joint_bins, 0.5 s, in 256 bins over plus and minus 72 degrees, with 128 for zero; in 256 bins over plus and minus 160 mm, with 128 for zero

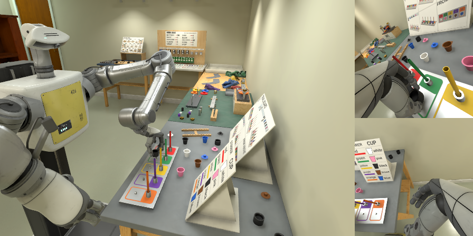R joints 57 109 -61 105 -53 61 -141, 477 -383 221, -27 64 -72, 84 -21 -50, 47, tips 13 19 134, 25 82 136, 7 82 135, -10 43 71. L joints 103 33 -101 112 -98 96 -22, 480 84 51, 0 0 -100, -49 -87 0, 25, tips 15 -28 134, 26 -69 136, 7 -71 135, -11 -47 60. Torso joints 634. Base. Camera 760 -677 579, -21 89 -40, 97 23 1

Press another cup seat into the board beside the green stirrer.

128 128 128 128 128 128 128 115 128 128 128 128 128 128 128 128 128 128 128 128 127 127 127 126 128 128 126 25 128 127 128 128 128 128 128 128 128 128 128 128 128 128 128 128
